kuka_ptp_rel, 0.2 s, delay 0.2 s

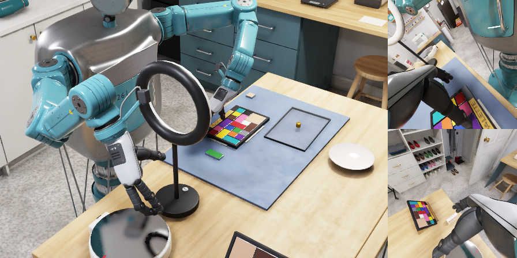R joints 102 43 -39 52 57 -102 71, 631 -432 328, 25 61 -75, 50 -75 -44, 96, tips 15 -12 123, 21 106 124, 4 106 125. L joints 104 56 -109 122 111 -47 -36, 369 141 51, -9 1 -100, 0 100 1, 96, tips 16 12 123, 24 -105 124, 7 -105 126. Torso joints 284. Base. Camera 1172 -1025 1010, -50 66 -57, 80 60 -1

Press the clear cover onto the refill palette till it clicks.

R: PTP_REL {A1 -0.01, A2 -0.04, A3 -0.02, A4 -0.11, A5 -0.02, A6 0.07, A7 -0.05}
L: PTP_REL {A1 1.06, A2 2.04, A3 0.85, A4 -4.07, A5 2.69, A6 -2.35, A7 -3.05}
L: GRIP(74.7)
L: SET_thumb({thumb_x 0.5, thumb_y -5.4, thumb_z 0.0})
L: SET_index({index_x -0.2, index_y 6.7, index_z 0.1})
L: SET_middle({middle_x -0.1, middle_y 6.8, middle_z -0.4})
